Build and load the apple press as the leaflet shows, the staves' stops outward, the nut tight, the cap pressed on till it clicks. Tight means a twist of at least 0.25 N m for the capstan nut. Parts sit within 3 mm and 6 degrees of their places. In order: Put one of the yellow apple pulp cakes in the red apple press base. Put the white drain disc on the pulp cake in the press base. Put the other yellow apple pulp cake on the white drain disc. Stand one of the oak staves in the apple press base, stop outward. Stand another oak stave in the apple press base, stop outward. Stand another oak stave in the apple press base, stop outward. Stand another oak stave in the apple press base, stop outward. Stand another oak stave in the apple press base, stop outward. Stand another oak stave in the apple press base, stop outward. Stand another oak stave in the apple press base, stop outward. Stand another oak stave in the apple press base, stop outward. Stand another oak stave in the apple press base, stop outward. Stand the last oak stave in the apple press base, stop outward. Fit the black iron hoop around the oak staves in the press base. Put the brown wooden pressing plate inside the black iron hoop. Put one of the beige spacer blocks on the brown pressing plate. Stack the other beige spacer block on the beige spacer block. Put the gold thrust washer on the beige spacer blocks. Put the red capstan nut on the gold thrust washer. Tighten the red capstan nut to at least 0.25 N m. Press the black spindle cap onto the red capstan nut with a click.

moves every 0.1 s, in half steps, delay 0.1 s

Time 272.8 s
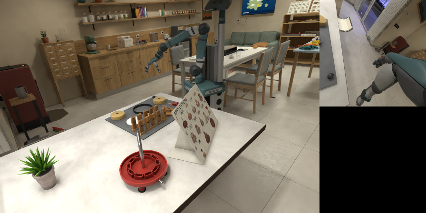C524 R474607676500600499401500516096t515488623i521606624m504606625e586526663

hold
R500496500
R500488500e500488500
R500478500e500476500
R500468500e497464500
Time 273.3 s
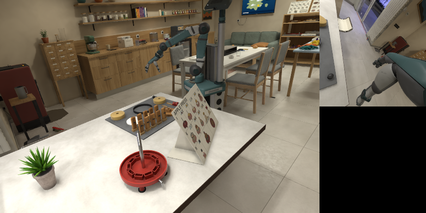C524 R474604676500600499401500516096t515488623i521606624m504606625e586524663

R500458500e500458500
R500448500e503456500
R500446500e503458500
R500452500e501458499
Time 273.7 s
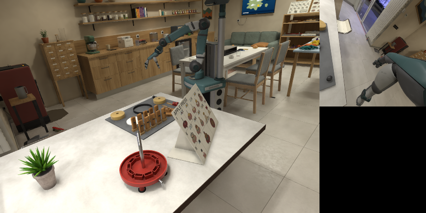C524 R474595676500600499401500516096t515488623i521606624m504606625e587517663

R500458500e500458500
R500460500e500458500
R500458500e500458500
R500458500e500458500
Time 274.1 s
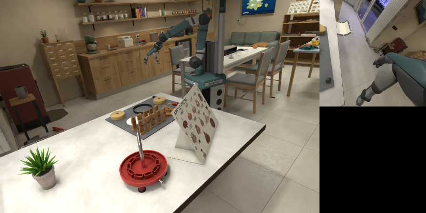C524 R474586676500600499401500516096t515488623i521606624m504606625e587508663

R500458500e500458500
R500458500e500458500
R500460500e500458500
R500460500e500458500
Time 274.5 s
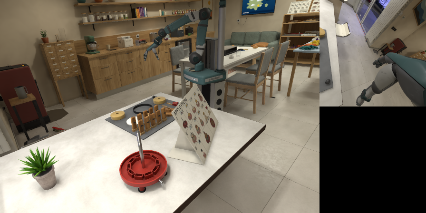C524 R474577676500600499401500516096t515488623i521606624m504606625e587499663

R500458500e500458500
R500458500e500458500
R500458500e500458500
R499458501e500458500
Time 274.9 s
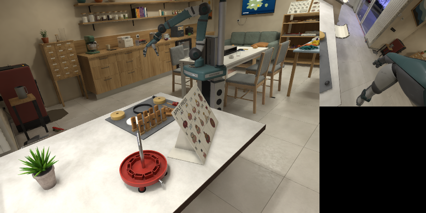C524 R474568676500600499401500516096t515488623i521606624m504606625e587490663

R499458501e500458500
R500460500e500458500
R500464500e497458500
R500474500e496460502
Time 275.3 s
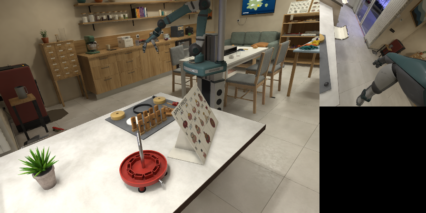C524 R474560676500600499401500516096t515488623i521606624m504606625e587482663

R500486500e497474500
hold
R500498500
hold
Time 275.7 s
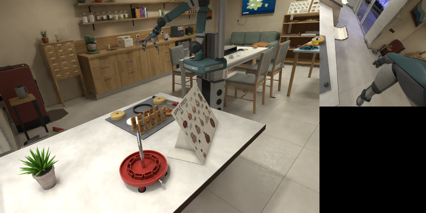C524 R474557676500600499401500516096t515488623i521606624m504606625e586476664

hold
hold
R503502484504490496500
R506506463509476492500
R511512440513460488500
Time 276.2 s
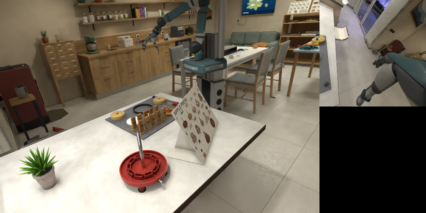C524 R475557675501600500401501513096t515488623i521606624m504606625e586476664

R513516418518446486500
R518520398523430483500
R521522383524420482500
R525524372526414480500
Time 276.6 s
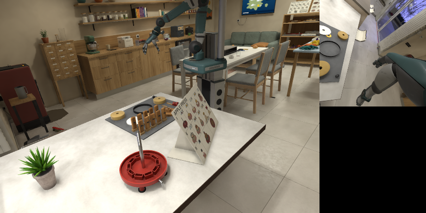C524 R478560661508598516404511476096t515488623i521606624m504606625e584476666

R526524368526412483500
R530526366525410484500
R533526366523410486500
R534526368525410487500
